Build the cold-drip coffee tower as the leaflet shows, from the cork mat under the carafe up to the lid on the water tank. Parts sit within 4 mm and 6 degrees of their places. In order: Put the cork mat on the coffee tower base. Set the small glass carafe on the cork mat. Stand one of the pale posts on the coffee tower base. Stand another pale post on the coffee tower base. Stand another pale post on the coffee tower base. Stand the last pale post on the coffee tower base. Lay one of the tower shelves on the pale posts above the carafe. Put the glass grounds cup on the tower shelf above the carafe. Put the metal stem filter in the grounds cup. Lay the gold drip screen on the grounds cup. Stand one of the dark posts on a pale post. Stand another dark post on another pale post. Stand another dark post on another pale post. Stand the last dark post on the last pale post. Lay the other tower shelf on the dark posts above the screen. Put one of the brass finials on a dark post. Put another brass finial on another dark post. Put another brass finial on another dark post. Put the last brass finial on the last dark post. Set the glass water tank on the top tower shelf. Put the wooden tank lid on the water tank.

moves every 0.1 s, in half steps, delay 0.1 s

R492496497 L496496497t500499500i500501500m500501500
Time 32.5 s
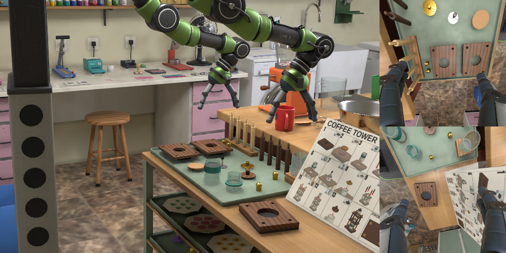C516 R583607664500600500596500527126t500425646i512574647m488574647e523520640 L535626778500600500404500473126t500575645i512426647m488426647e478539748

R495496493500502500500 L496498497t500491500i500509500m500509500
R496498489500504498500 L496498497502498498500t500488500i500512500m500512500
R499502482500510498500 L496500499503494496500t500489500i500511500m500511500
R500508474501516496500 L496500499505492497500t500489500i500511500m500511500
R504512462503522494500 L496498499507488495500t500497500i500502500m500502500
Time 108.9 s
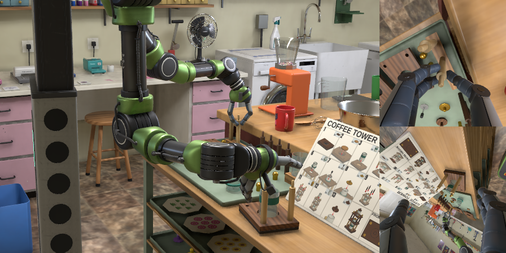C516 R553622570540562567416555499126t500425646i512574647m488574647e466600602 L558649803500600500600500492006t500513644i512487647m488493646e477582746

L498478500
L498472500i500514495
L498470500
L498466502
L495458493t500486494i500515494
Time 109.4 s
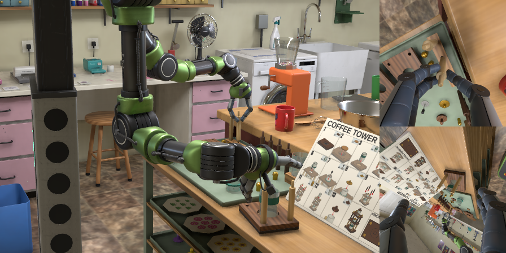C516 R553622570540562567416555499126t500425646i512574647m488574647e466600602 L558645803500600500600500492006t500513644i512487647m488493646e477582746

L489448478500504500500
L482442450500510500500i500516493m500509496
L472442424500516500500t500485493
L463446403500520500500t500483492i500518492m500511495
L461450392500522502500t500482491i500519491m500512494
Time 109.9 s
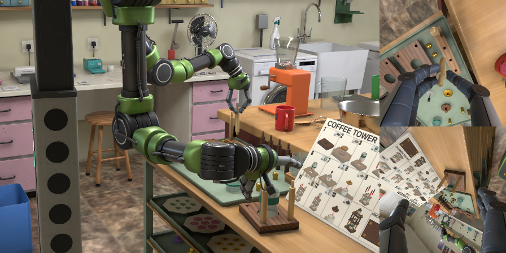C516 R553622570540562567416555499126t500425646i512574647m488574647e466600602 L555633794501600501599499485006t500512644i512487647m488493646e473586741

L464456387500522502500
L470462384498522502500
L481472381498522502500m500511495
L491482379498526502500
L502492377498528500500
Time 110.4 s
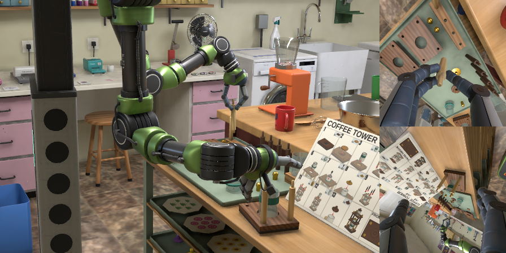C516 R553622570540562567416555499126t500425646i512574647m488574647e466600602 L549625769500600501595500469005t500512644i512487647m488493645e464593729

L510498376498528500500
L516500375498526500500
L520500376498524500500
L522500376500524500500
L518504375500524500500
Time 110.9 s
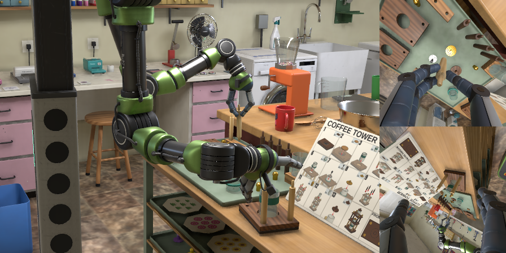C516 R553622570540562567416555499126t500425646i512574647m488574647e466600602 L552625742500600501587500451005t500512644i512487647m488493645e461596720

L516508375498524500500
L516508375498524500500
L520506378498524500500t500483492i500520490
L522504378498524500500
L522502378498522500500
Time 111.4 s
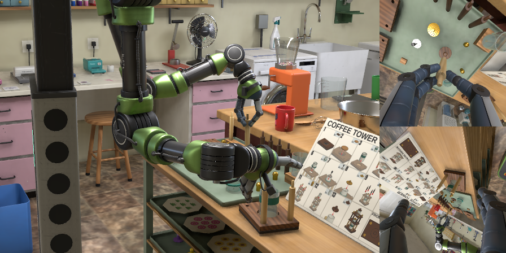C516 R553622570540562567416555499126t500425646i512574647m488574647e466600602 L557626715500600501577500436005t500512644i512487647m488493645e462596713

L518500375498522500500
L516498377498524500500
L516498377498526500500
L518500379500526500500
L517502381500524500500
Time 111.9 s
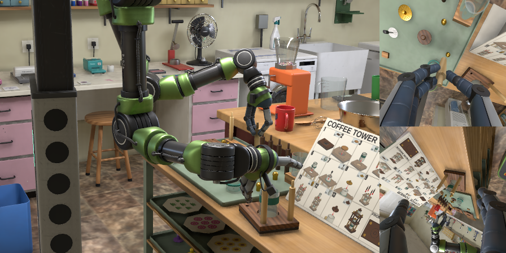C516 R553622569540562567416555499126t500425646i512574647m488574647e466600602 L561627688500600500564500423005t500512644i512487647m488493645e467595707

L519504382502522500500
L522506380502522500500
L522512380504522503500
L522514380504524503500
L521526394504520503500
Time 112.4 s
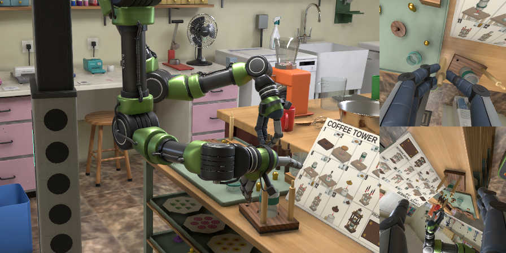C516 R553622569540562567416555499126t500425646i512574647m488574647e466600602 L566629661498600503549504413005t500512644i512487647m488494645e476591698

L515546419
L508560449
L504560474
L502548490
L500536500i500521490m500510496
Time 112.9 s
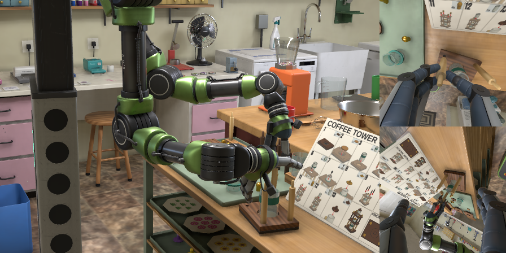C516 R553622569540562567416555499126t500425646i512574647m488574647e466600603 L569639647497600505543506410005t500512644i512487647m488494645e483586691

L500524502
hold
hold
hold
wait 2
L497498504
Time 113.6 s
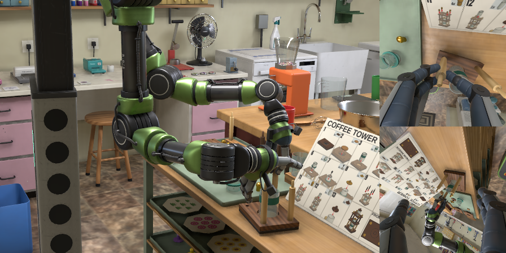C516 R553622569540562567416555499126t500425646i512574647m488574647e466600603 L570643647498600504543505410004t500512644i512487647m488494645e483586691

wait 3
L496500501500500498500
L494502499502500498500
L492504499
L490506498504500499500
hold
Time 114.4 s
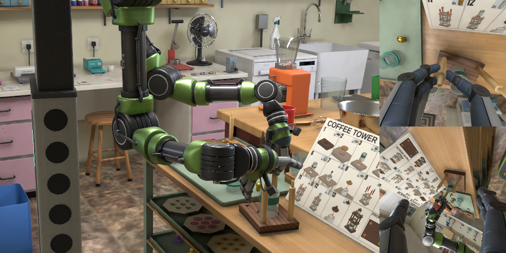C516 R553622569540562567416555499126t500425646i512574647m488574647e466600603 L569644647498600506543506410004t500512644i512487647m488494645e482586691

L492504499502502498500
hold
hold
Li500522489m500509496
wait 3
L500500502
L498504502
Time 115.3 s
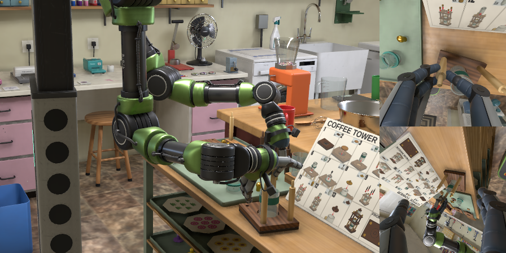C516 R553622569540562567416555499126t500425646i512574647m488574647e466600603 L568645647499600507543507410004t500512644i512487647m488494645e481587691

L498506502
L496508501
L498508502
L498510502
L498510502
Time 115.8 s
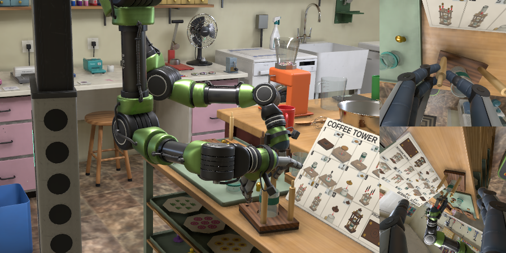C516 R553622569540562567416555499126t500425646i512574647m488574647e466600603 L568647647499600507543507410004t500512644i512487647m488494645e481587691

L498510502
L498510502
hold
hold
Lt500484493
hold
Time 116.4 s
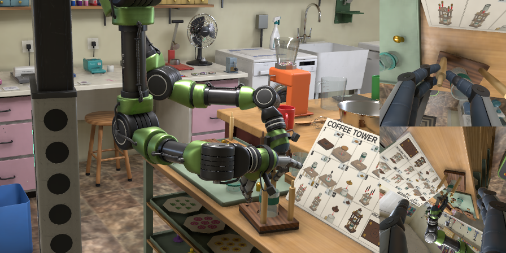C516 R553622569540562567416555499126t500425646i512574647m488574647e466600603 L569649647499600507543507410004t500512644i512487647m488494645e481586691

hold
Lt500492497i500512495m500504498
L496500501t500499500i500501500m500501500
Lt500501500i500499500m500499500
Lt500502500i500498500m500497500
L498500502t500503500i500497500m500496500
Lt500509500i500493499m500487500
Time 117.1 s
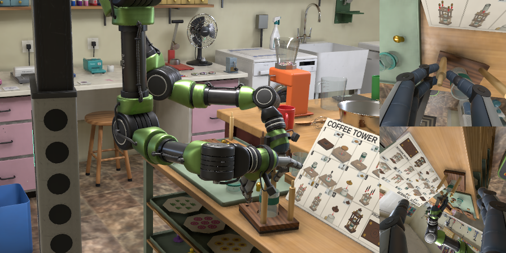C516 R553622569540562567416555499126t500425646i512574647m488574647e466600603 L568649647499600507543507410009t500514645i512485647m488493645e481586691

Lt500517501i500485499m500478501
Lt500512501i500488500m500483501
Li500493500
L498496502i500499500m500497500
L498488502
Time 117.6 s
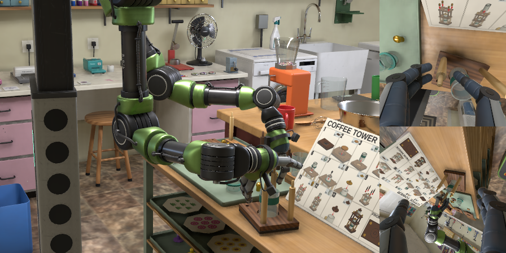C516 R553622569540562567416555499126t500425646i512574647m488574647e466600603 L568649647499600507543507410040t500529645i512471647m488472646e481586691

L498476502
L498456500
L496436499
L496420501
L494418509500498500500
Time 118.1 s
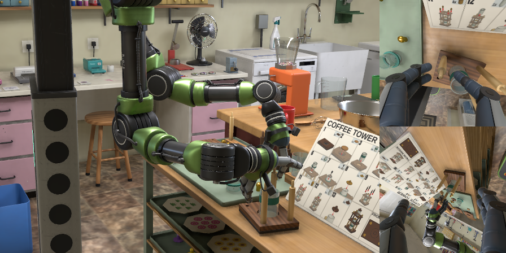C516 R553622569540562567416555499126t500425646i512574647m488574647e466600603 L568642647499600507543507410041t500529646i512471647m488471646e481587691

L496434536500492500500
L493458568500486500500
L488480599498482500500
L483492619498478500500
L479498626498478500500
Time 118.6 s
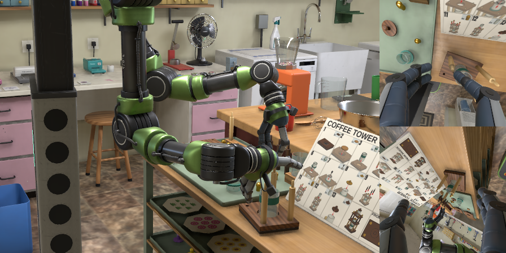C516 R553622569540562567416555499126t500425646i512574647m488574647e466600603 L568630656499600506548506413041t500529646i512471647m488471646e479589695

L480500624498476500500
L480500622498478498500
L480498620498478498500
L479498618498478498500
L477498616498476500500
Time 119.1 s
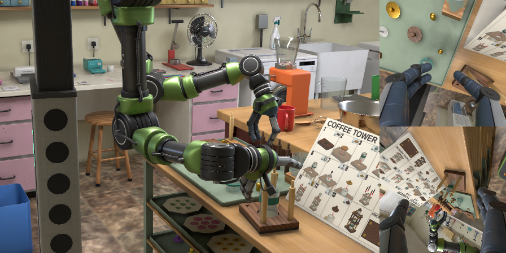C516 R553622569540562567416555499126t500425646i512574647m488574647e466600602 L564630683500600504563503422041t500529646i512471647m488471646e470594705

L479500616498476500500
L483498619498478500500
L484500623500478500500
L488500626500478500500
L488498626498476500500
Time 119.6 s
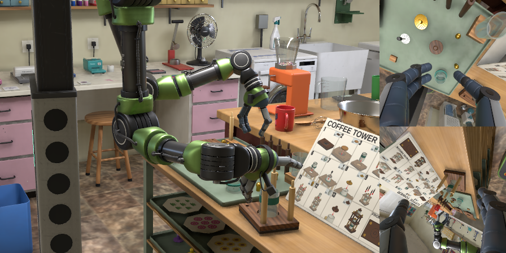C516 R553622569540562567416555499126t500425646i512574647m488574647e466600602 L560630708500600502575501434041t500529646i512471647m488471646e464596711

L486498625498476498500
L484494623498476498500
L484494621500476498500
L485494619500476500500
L487496617500476500500
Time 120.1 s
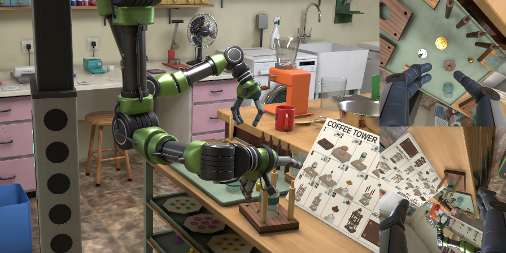C516 R553622570540562567416555499126t500425646i512574647m488574647e466600602 L557629735500600500586500449041t500529646i512471647m488471646e463596718

L487500617500478500500
L487502617502478500500
L489502620502478500500
L490502624502476500500
L492502624502476500500
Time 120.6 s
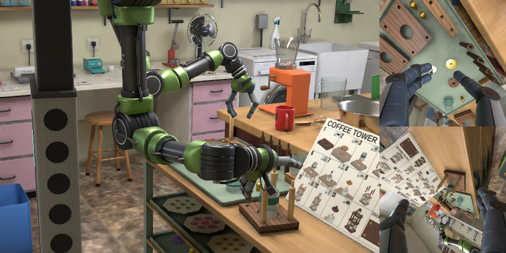C516 R553622570540562567416555499126t500425646i512574647m488574647e466600602 L555630761500600500593500464041t500529646i512471647m488471646e466594726

L494504625502476500500
L494502623500476500500
L495500621500476498500
L493498618502476498500
L494496614502476500500
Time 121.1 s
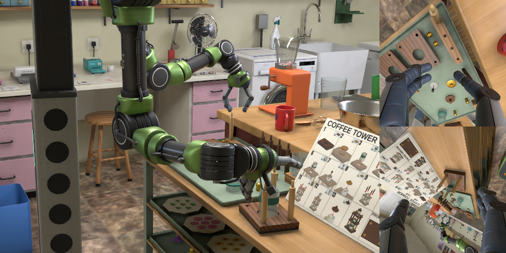C516 R553622570540562567416555499126t500425646i512574647m488574647e466600602 L554630788500600499598500482041t500529646i512471647m488471646e471588738

L492498610502476500500
L492504602502478500500
L491514580502484500500
L493524554502490498500
L496534528
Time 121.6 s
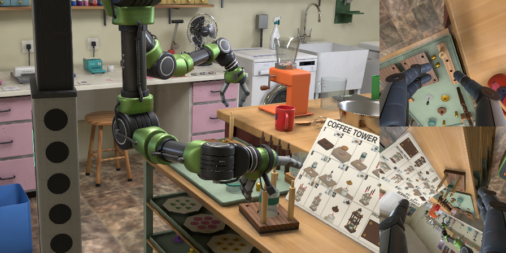C516 R553622570540562567416555499126t500425646i512574647m488574647e466600602 L553631812500600500600500499041t500529646i512471647m488471646e476581750

L498542512
L499546504
L500548500500500500500
L500548500
L500546498
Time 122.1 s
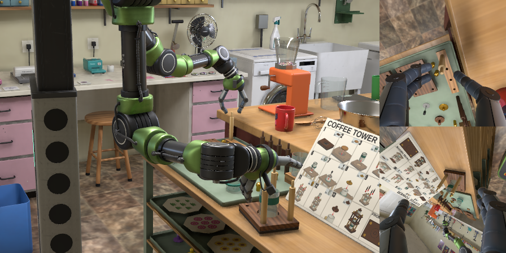C516 R553622570540562567416555499126t500425646i512574647m488574647e466600602 L552641816500600500600500501041t500529646i512471647m488471646e476579752

L498538498
L496528497
L496516497
hold
hold
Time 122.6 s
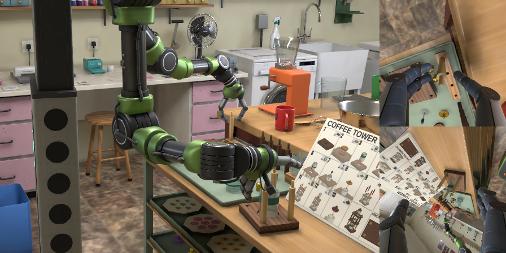C516 R553622570540562567416555499126t500425646i512574647m488574647e466600602 L553649816500600500600500501041t500529646i512471647m488471646e477578753

hold
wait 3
L501498496
hold
hold
hold
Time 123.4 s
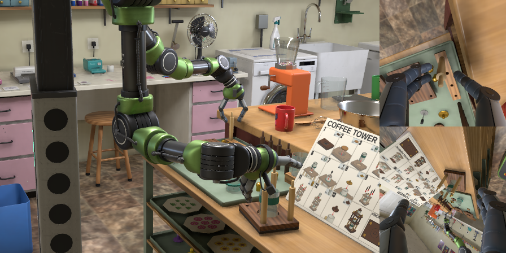C516 R553622570540562567416555499126t500425646i512574647m488574647e466600602 L553649815500600500600500501041t500529646i512471647m488471646e477578753

Lt500496500i500504500m500504500
Lt500495500i500505500m500505500
Lt500495500i500505500
Lt500495500i500505500m500505500
Lt500495500i500505500m500505500
Lt500495500i500505500
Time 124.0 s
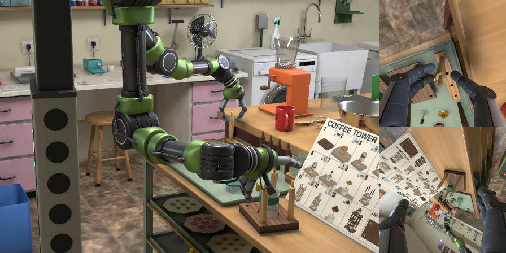C516 R553622570540562567416555499126t500425646i512574647m488574647e466600602 L553649815500600500600500501028t500523645i512478647m488477646e477578753

Lt500495500i500505500m500505500
Lt500495500i500505500m500505500
Lt500495500i500505500
Lt500495500i500505500m500505500
Lt500495500i500505500m500505500
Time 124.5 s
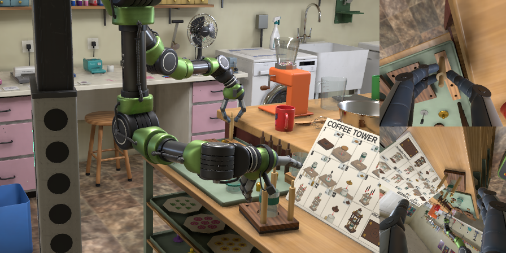C516 R553622570540562567416555499126t500425646i512574647m488574647e466600602 L553649815500600500600500501014t500515646i512485647m488484646e477578753

Lt500499500i500501500m500505500
Lm500505500
Lt500491496i500507497m500505498
Lt500483493i500513495m500509496
L498498500t500483493i500513495
